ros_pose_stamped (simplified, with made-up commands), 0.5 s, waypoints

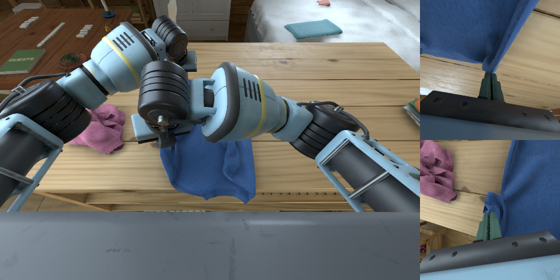R 418 128 907, 22 29 -93, 38 -91 -20, 3. L 729 100 877, 48 -2 -88, 0 100 -2, 2. Base. Head 0 58. Camera 194 0 1264, 53 0 -85, 0 -100 0
right_pose: {position: {x: 0.4183, y: 0.1276, z: 0.9070}, orientation: {x: -0.967, y: -0.178, z: -0.136, w: 0.126}}
right_gripper: {position: 0.0030}
left_pose: {position: {x: 0.7287, y: 0.0995, z: 0.8767}, orientation: {x: -0.001, y: 0.969, z: -0.009, w: 0.246}}
left_gripper: {position: 0.0020}
base: {forward: 0.0000, left: 0.0000, turn_left: 0.000}
head: {pan: 0.002, tilt: 1.013}

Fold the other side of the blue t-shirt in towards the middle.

right_pose: {position: {x: 0.4184, y: 0.0611, z: 0.9292}, orientation: {x: -0.977, y: -0.067, z: -0.086, w: 0.183}}
right_gripper: {position: 0.0000}
left_pose: {position: {x: 0.7283, y: 0.0704, z: 0.8873}, orientation: {x: 0.001, y: 0.968, z: -0.020, w: 0.251}}
left_gripper: {position: 0.0000}
base: {forward: 0.0000, left: 0.0001, turn_left: 0.000}
